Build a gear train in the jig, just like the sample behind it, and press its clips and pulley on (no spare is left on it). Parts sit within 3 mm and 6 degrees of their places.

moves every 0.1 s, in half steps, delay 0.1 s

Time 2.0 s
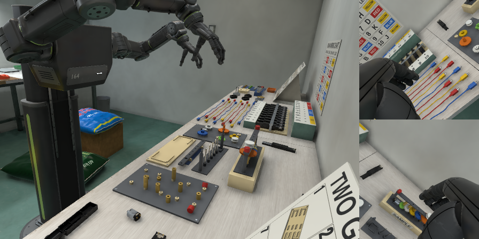C519 R525514452500600500590500456081t513490603i518589604m503589605r489590602l476588586e445476410 L515529551500600500410500544081t513510603i518411604m503410605r489410602l476412586e442518601

hold
hold
hold
hold
hold
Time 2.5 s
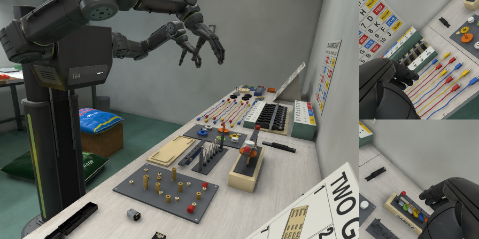C519 R525514454500600500590500457081t513490603i518589604m503589605r489590602l476588586e446476413 L514529553500600500410500543081t513510603i518411604m503410605r489410602l476412586e441518605

hold
hold
hold
hold
hold
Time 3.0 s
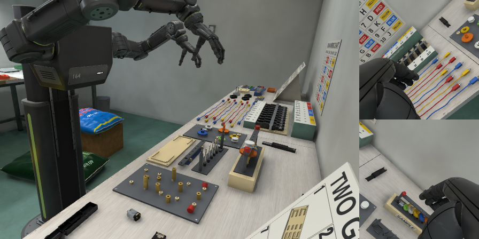C519 R525514454500600500590500457081t513490603i518589604m503589605r489590602l476588586e446476414 L514529554500600500410500543081t513510603i518411604m503410605r489410602l476412586e440518605

hold
Rm500499500
Ri498500500m500484499r500491501l500498501
Ri496500500m500463488r500464495l502480506
Ri496500500m501453468r502446473l505455497
Ri497500500m502465463r502457456l506449473
Rr502480463l503468461
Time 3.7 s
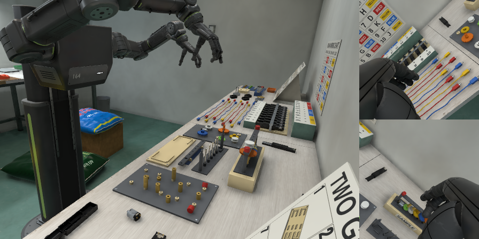C519 R525514454500600500590500457068t513490603i514589604m504552593r489553596l478565591e446476414 L514529554500600500410500543081t513510603i518411604m503410605r489410602l476412586e440518605

Rl502490471
Rm500499494l501499488
Rr500500496l501500495
Rm500500497r500500498l500500498 Lm500501500
Rr500500498l500500498 Li498500500m500516499r500509501l500502501
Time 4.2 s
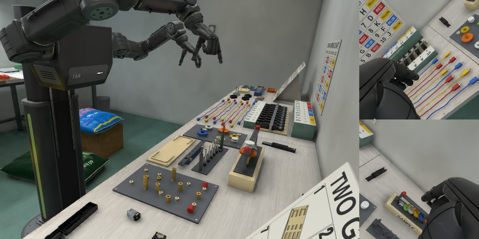C519 R525514454500600500590500457061t513489603i513589604m505536564r492533558l482532553e446476414 L514529554500600500410500543081t513510603i518411604m503410605r489410602l476412586e440518605

Rr500500499l500500499 Li497500500m500537488r500536496l502520506
Li496500500m501547468r502554473l505545497
Rr500501499 Li497500500m502535463r502544457l506551473
Lr502520462l504533460
hold
